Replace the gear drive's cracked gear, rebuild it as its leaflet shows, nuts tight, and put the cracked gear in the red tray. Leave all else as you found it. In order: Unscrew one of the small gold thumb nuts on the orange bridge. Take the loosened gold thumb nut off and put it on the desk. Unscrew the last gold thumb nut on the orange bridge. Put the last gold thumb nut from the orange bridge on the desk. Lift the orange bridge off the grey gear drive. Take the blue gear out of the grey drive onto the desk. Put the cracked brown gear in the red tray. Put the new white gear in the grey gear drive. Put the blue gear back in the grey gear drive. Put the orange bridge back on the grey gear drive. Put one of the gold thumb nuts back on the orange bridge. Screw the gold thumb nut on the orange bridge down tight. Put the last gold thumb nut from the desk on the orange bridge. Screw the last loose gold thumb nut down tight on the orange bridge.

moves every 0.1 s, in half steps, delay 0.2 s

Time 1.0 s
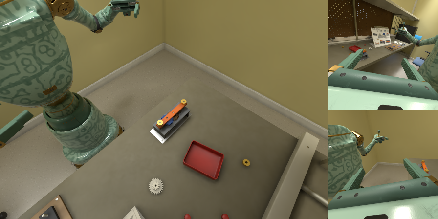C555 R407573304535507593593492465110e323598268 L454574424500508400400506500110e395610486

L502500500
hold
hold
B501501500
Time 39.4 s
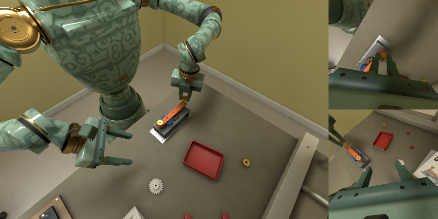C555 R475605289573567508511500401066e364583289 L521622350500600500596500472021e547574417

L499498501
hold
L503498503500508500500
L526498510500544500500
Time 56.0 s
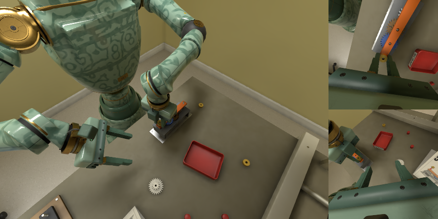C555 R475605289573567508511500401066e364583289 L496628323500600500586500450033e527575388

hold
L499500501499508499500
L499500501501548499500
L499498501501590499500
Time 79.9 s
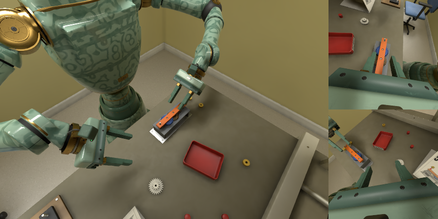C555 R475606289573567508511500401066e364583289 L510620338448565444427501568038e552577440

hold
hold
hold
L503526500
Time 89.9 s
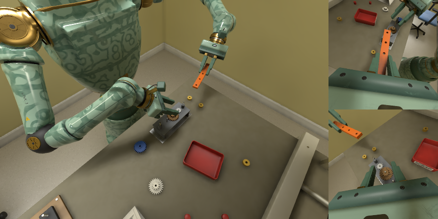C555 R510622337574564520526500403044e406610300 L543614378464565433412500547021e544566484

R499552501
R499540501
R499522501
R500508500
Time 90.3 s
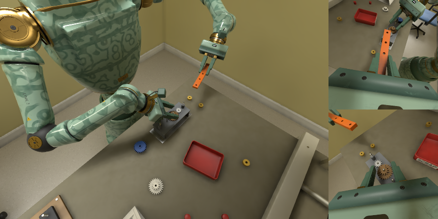C555 R510631337574564521527500404044e403614303 L543614378464565433412500547021e544566484

hold
hold
R499498501499500499475
hold
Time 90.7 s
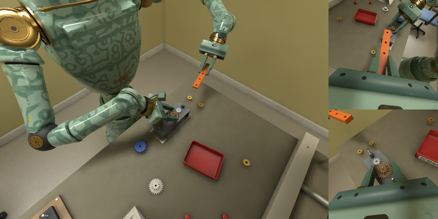C555 R510633337574564521527500404044e403614304 L543614378464565433412500547021e544566484

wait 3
R500500500500500500490
hold
hold
R500474500
R500448497
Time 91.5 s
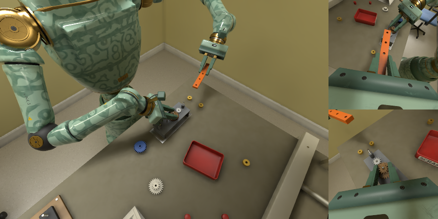C555 R510633337574564520527500404027e403615304 L543614378464565433412500547021e544566484

R508430480500506500500
R518428457500512500500
R536454422500524500500
R549488396500534500500
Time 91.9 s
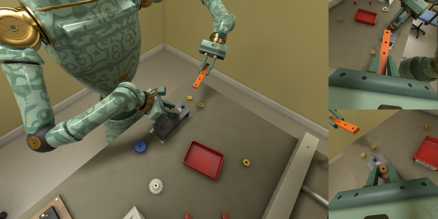C555 R511622334575564518524500403027e407609299 L543614378464564433412500547021e544566484

R553506383500540500500
R553508380499540499500
R553510380499540499500e534472490
R549508387499538499500e536454479
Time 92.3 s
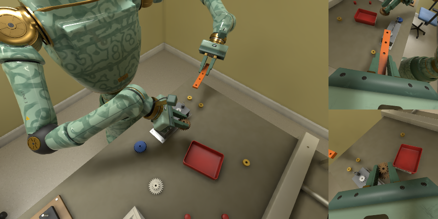C555 R521619312576564501500500400027e413607299 L543614378464565433412500547021e544566484

R529504427499524499500e523466483
R509500473
hold
hold
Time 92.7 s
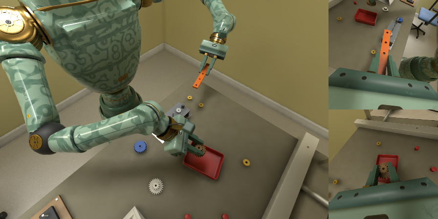C555 R530621294575564484479500402027e418600296 L544614378464565433412500547021e544566484

hold
hold
R525534499
R549568496
R548590498
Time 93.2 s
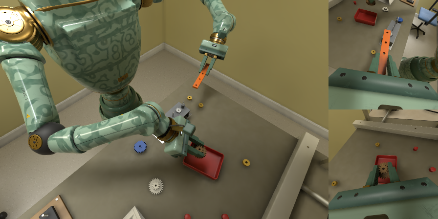C555 R530621293575564484479500402027e420601297 L543614378464565433412500547021e544566484

R530590500499500499500
R511570500
R501546501
R499522501
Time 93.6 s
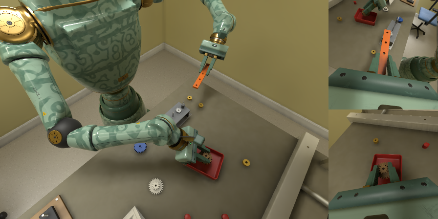C555 R539639293575564484480500402027e425607305 L544614378464565433412500547021e544566484

hold
hold
R500500500500500500514
hold
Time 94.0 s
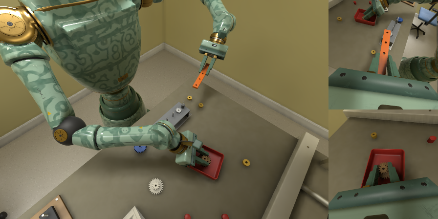C555 R539643293576563484479500402027e425608306 L543614378464564433412500547021e544566484

hold
hold
R497492500
R489452503
R475408504
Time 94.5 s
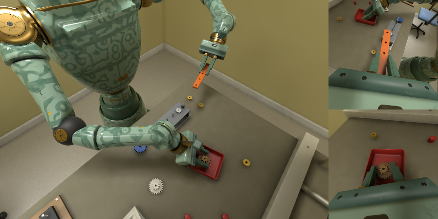C555 R539643293576564484479500402041e425608306 L543614378464565433412500547021e544566484

R452396505e461460448
R429408503501502501500e444460446
R409430501501502501500e426468451
R396450495501502501504e409476460
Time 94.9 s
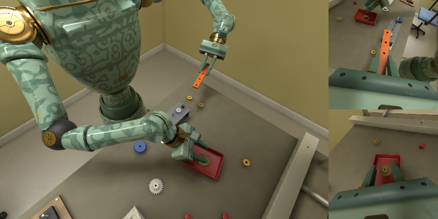C555 R532626294576563484479500402041e417601296 L544614378464564433412500547021e544566484

R391482476501502501500e397486471
R398510455500502500500e390490484
R411536437
R426552427501500499500
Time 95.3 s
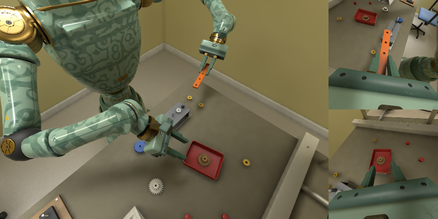C555 R513618292575564482477500403045e402598290 L543614378464564433412500547021e544566484

R439566422
R447566424499500499505
R467542450499500499500
R486514482500500500497
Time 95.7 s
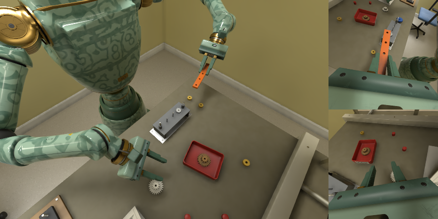C555 R497628277576563483477500403045e383597290 L543614378464564433412500547021e544566484

R500500500500500500500
hold
hold
hold
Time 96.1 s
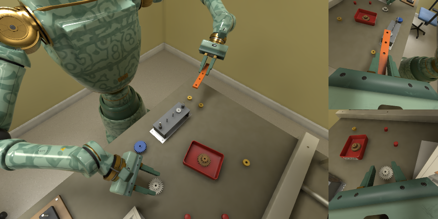C555 R493633271576563482478500403046e380597291 L543614378464565433412500547021e544566484

R503524500500510500500
R506550500500518500500
R504554501500514500500
R501538501
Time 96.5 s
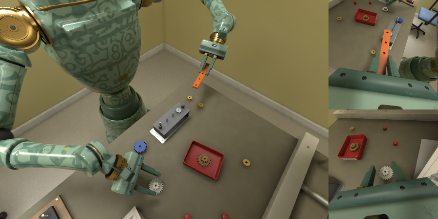C555 R494639271575563478471500404046e381601293 L543614378464565433412500547021e544566484

R500520500
hold
hold
R499500501500500500473
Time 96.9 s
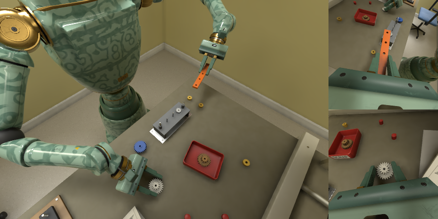C555 R494644271574563476469500405046e382604295 L543614378464565433412500547021e544566484

hold
hold
hold
hold
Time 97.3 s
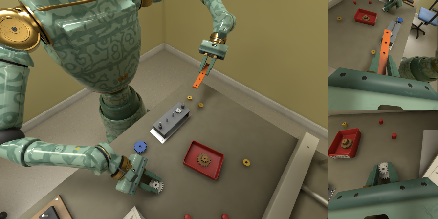C555 R494644271574563476469500405026e382604295 L543614378464565433412500547021e544566484

hold
R500498500500500500490
R500490500
R500454500
R499412501
R500392508500498500500
R501396523501494501500e500452470
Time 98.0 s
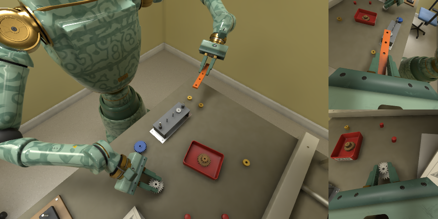C555 R494635271574562476469500405026e381601293 L543614378464564433412500547021e544566484

R504420555501484501500e502462477
R507448587500476500500e502480489
R506478609500472500500
R507496617500468500500
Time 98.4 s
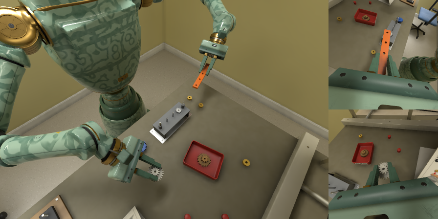C555 R495618282576563483478500402026e382594289 L543614378464565433412500547021e544566484

R508506619501466499500
R508508619501468499500
R505508619500468500500
R505508619500468500500
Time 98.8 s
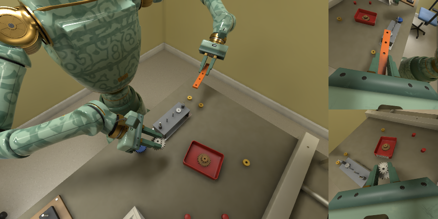C555 R496618306578563501501500400026e384596290 L543614378464565433412500547021e544566484

R505506616501468501500
R503506609501470501500
R502504569500480500500
R500500527
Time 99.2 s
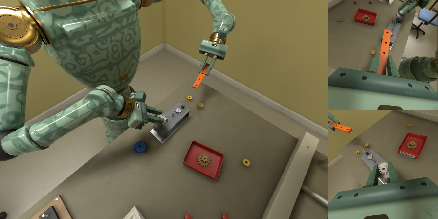C555 R497620330575563518524500403026e391601292 L543614378464565433412500547021e544566484

hold
hold
hold
hold
hold
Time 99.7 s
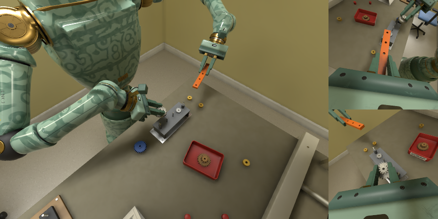C555 R497620333575563521527500404026e393602292 L543614378464565433412500547021e544566484

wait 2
R533506508
R565514518501500499500
R567522518
R547524514
R522522506
